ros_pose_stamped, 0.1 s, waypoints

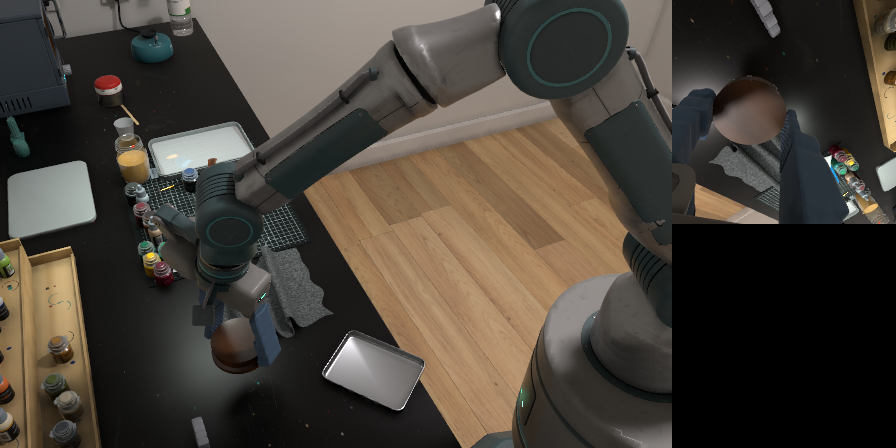R 605 228 87, 22 -2 -98, 97 -9 22, 77. Camera 244 672 760, 28 -70 -66, -93 -38 0
pose: {position: {x: 0.6051, y: 0.2283, z: 0.0870}, orientation: {x: 0.735, y: 0.669, z: 0.075, w: 0.081}}
gripper: {position: 0.0767}

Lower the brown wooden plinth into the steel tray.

pose: {position: {x: 0.5874, y: 0.2205, z: 0.0883}, orientation: {x: 0.735, y: 0.670, z: 0.067, w: 0.077}}
gripper: {position: 0.0681}
